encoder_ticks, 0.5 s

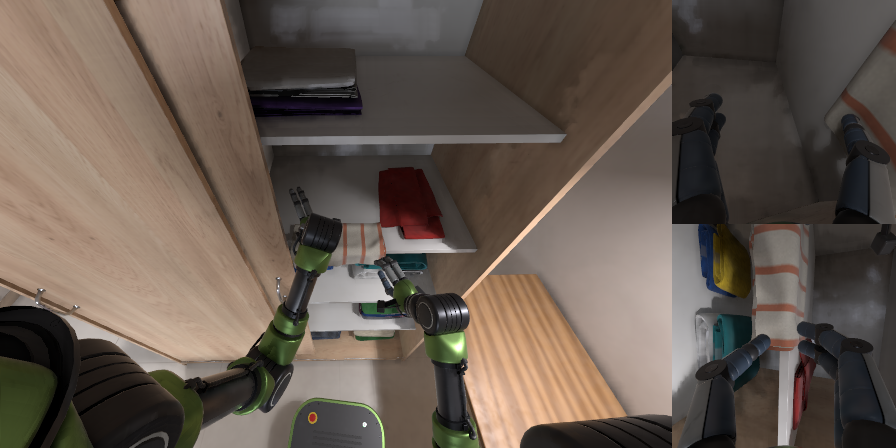R joints -10 -17 141 11 -92 -16, 476 -88 1244, 83 47 -29, 25 14 96, 29, tips 0 -24 146, 12 22 147, -12 23 147. L joints -23 12 124 -29 -110 36, 604 166 1318, 84 47 -26, -23 -13 -97, 126, tips 0 75 145, 12 -74 146, -12 -74 146. Torso joints 844. Base. Head 6 49. Camera 110 7 1847, 65 7 -75, 10 -99 0
1938,1850,3658,2168,997,1864,29,0,-24,146,12,22,147,-12,23,147,1785,2182,3458,1722,798,2458,126,0,75,145,12,-74,146,-12,-74,146,844,0,0,2048,2114,2603

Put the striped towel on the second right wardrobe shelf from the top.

1955,1818,3682,2177,1003,1849,30,0,-24,146,12,23,147,-12,23,147,1785,2182,3456,1723,799,2459,126,0,79,143,12,-74,146,-12,-74,146,843,0,0,2048,2113,2603
